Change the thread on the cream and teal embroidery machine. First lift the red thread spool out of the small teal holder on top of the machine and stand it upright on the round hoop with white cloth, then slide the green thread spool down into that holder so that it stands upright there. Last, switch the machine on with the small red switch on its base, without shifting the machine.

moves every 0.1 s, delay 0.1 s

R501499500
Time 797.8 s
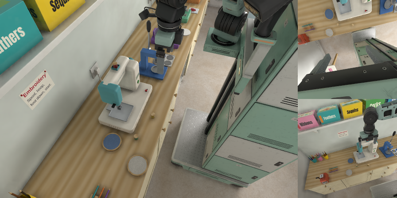C553 R511604371500600500534500594110e569537433

R500500501
R499502503
R496504507
R494505510
R492507514500500501500
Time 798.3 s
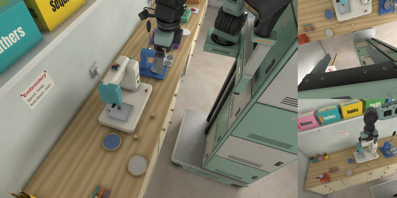C553 R509605373500600500534500594110e568537434

R490508517500500501494
R486511522501500502500
R483513525501500503486
R481515527501500504500
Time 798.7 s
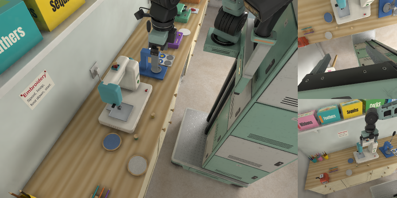C553 R504609381498600501534500594110e568536437

R480517529502500505478
R478519530502500505500
R476520531502500506492
R474520531503500507500
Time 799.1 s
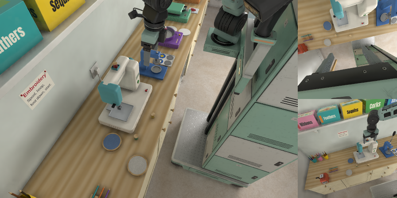C553 R496616393491600503534500594080e567536440

R473522532503500508491
R471523533503500508500
R470523533503500509491
R470522532503500508500
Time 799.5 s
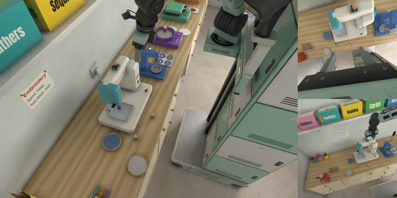C553 R484626406481598507533500594062e563537441

R471522530502500507496
R471523528502500507500
R472524526502500506500
R473523523501500505500
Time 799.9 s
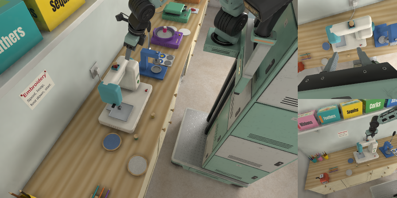C553 R472635419471595510533500594058e557540441

R474522522501500503500
R477522520501500502500
R479522518
R482521515
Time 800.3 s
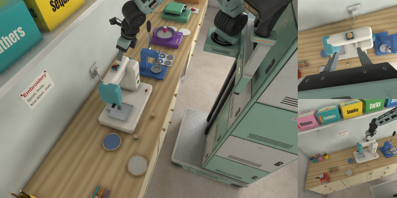C553 R462645427468594511534500594058e548545441

R484520513
R487517509
R491515506
R494511504
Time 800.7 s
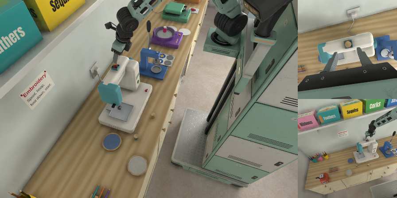C553 R455653433468594511533500594058e541550442

R497508502
R499504501
hold
hold
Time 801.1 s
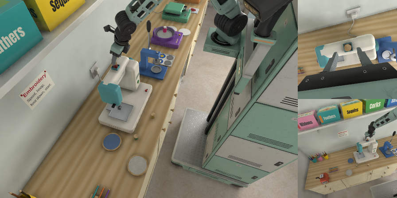C553 R454656434468594511533500594058e540551441

hold
hold
R501499499
R502498499
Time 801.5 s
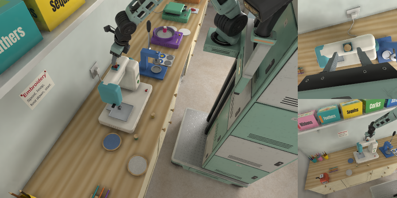C553 R454657434468594511533500594058e540551441

hold
hold
hold
R500501500
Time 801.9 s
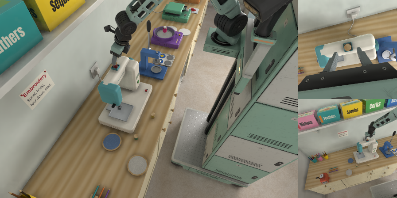C553 R454656433468594511533500594058e540551441

R500503500500500500497
R498507500500500500507
R497510500500500500490
R496512501
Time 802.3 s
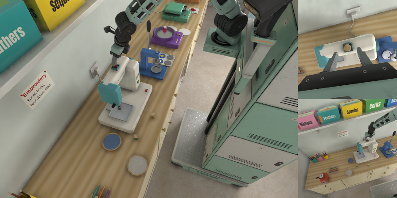C553 R453658434468594511534500594058e538552441

R496512502
R496513502500500501489
R496511502500500501487
R497508501
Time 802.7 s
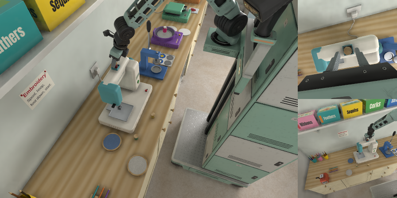C553 R451664434467594511534500594042e535556440

R499505501
R500502500
hold
hold
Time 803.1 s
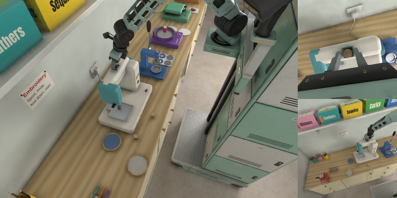C553 R450666435467594511534500594042e534557440

R501499500
hold
R501499500500500500497
hold
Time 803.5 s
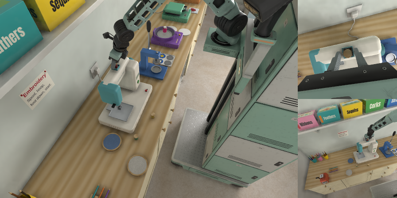C553 R450666435467594511533500594042e534557440

hold
R501499500500500500497
hold
R501499499500500500497
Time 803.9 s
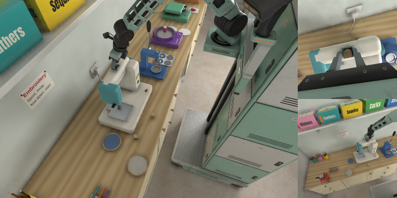C553 R450666435467594511534500594036e534557440

R501499499
R501499499500500500497
R501499500
R501499500500500500497
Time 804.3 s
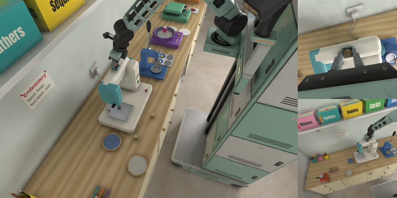C553 R450666435468594511534500594030e534557440

hold
R501499500500500500497
hold
R501499500500500500497
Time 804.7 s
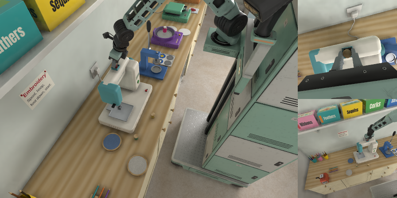C553 R450666435468594511534500594025e534557440

hold
R501499499500500500497
hold
hold
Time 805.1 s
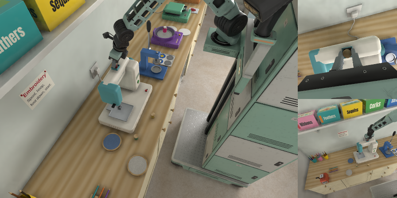C553 R450666435468594511534500594025e534557440

hold
R501498500
R501497500
R501495501
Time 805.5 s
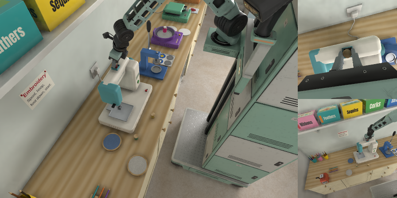C553 R450666435468594511534500594025e534556440

R501494500
R501492500
R501491499
R501489500
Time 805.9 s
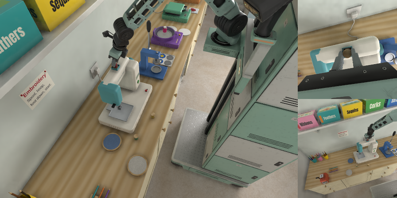C553 R450663435468594511533500594025e535555441

R501489499
R502491499
R503493498
R505493498
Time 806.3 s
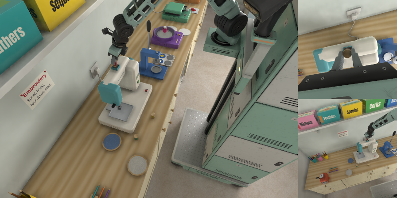C553 R451660435468594511533500594025e537553442

R508492496
R514492493
R518493490
R522494487
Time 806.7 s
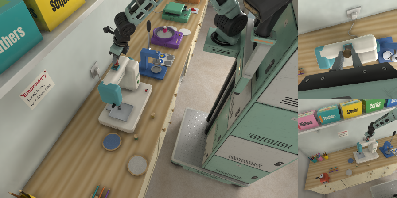C553 R454657433468594511534500594025e541550440

R524496484
R526498480
R528500478
R528501475500498500500
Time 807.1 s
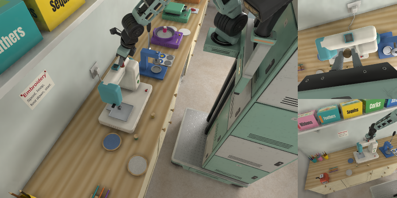C553 R464656426468594511533500594025e548547436

R528502470500497500500
R526504465500495500500
R523506463500493500500
R520508460500490500500
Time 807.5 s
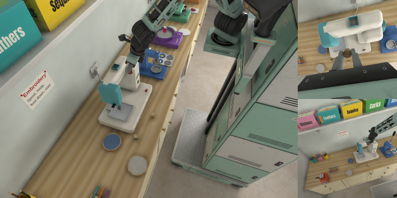C553 R474658413467594509528500596025e553546430

R519510456500488500500
R517513452500486500500
R514515450500485500500
R511517449500483500500
